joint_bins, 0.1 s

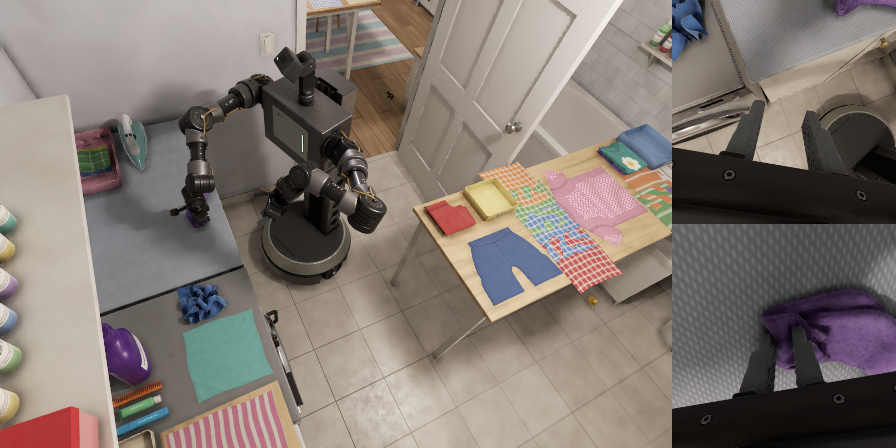R joints 103 -8 -128 67 -66 26 -10, 588 -60 858, -1 -15 -99, -10 -98 15, 18. L joints 117 53 -88 134 -71 8 122, 465 220 1070, 36 -35 -86, -80 -59 -9, 38. Torso joints 678. Base. Camera 924 897 2238, -45 -34 -83, -70 71 9

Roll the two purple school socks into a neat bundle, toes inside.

128 128 128 128 128 128 128 27 128 128 128 128 128 128 128 89 128 128 128 128
